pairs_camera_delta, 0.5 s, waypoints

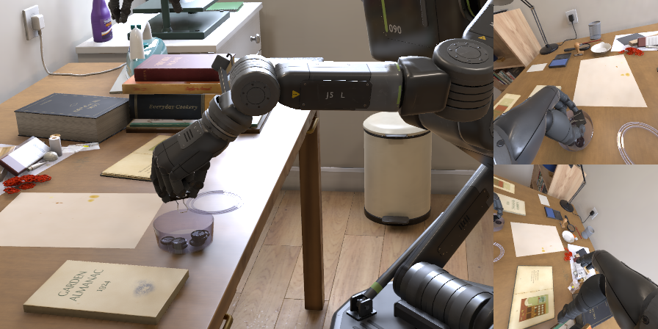R -183 -289 1553, 6 93 35, -84 24 -49, 96, tips 15 -12 123, 21 106 124, 4 106 125, -13 107 122, -28 104 102. L -104 43 1267, -6 76 65, 95 -15 26, 14, tips 15 -27 124, 15 -67 126, 7 -45 62, -10 -42 56, -22 -41 51. Camera 1306, -6 -93 -35

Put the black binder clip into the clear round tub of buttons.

R: position x=+0 y=+0 z=+0 rotation rx=+0.0 ry=+0.0 rz=-0.1 | L: position x=+0 y=+33 z=+11 rotation rx=+0.2 ry=-0.9 rz=-0.4 grip=-14 thumb thumb_x=+1 thumb_y=-10 thumb_z=-2 index index_x=+1 index_y=+10 index_z=-2 middle middle_x=+0 middle_y=+0 middle_z=+0 ring ring_x=+0 ring_y=+1 ring_z=+0 little little_x=+1 little_y=+1 little_z=+1
